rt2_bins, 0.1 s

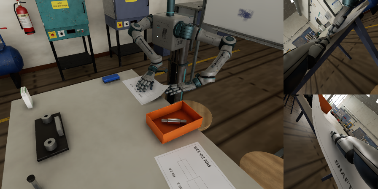R 511 291 835, 32 7 -94, 83 46 32, 27, tips 56 104 74, 27 141 92, 4 150 96, -17 142 93, -40 120 81. L 417 471 848, 31 -18 -93, -79 49 -36, 25, tips 56 -104 74, 27 -140 92, 5 -149 97, -18 -142 92, -39 -120 81. Camera 1102 1032 1492, -48 -65 -59, -80 60 -2

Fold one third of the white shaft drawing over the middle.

0 128 128 128 128 128 128 223 128 128 128 128 128 128 128 128 128 128 128 128 128 128 128 135 130 129 130 127 116 184 128 128 128 128 128 128 128 128 128 128 128 128 128 128 128
